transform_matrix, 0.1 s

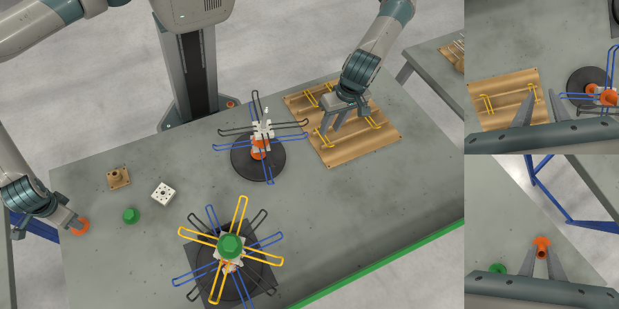R 558 -602 33, 0 0 -100, -78 -62 0, 24. L 628 230 158, 2 -1 -100, -8 -100 1, 38. Base. Camera 975 -266 944, -43 20 -88, 40 92 1
right matrix: 0.621 -0.784 -0.003 0.558 -0.784 -0.621 -0.001 -0.602 -0.002 0.003 -1.000 0.033; gripper: 0.024
left matrix: 0.996 -0.083 0.021 0.628 -0.083 -0.997 -0.007 0.230 0.022 0.005 -1.000 0.158; gripper: 0.038
base: 0.000 0.000 0.000

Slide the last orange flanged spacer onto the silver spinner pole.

right matrix: 0.621 -0.784 -0.002 0.558 -0.784 -0.621 0.001 -0.602 -0.002 0.001 -1.000 0.032; gripper: 0.014
left matrix: 0.999 -0.039 0.010 0.607 -0.039 -0.999 0.001 0.258 0.010 -0.001 -1.000 0.097
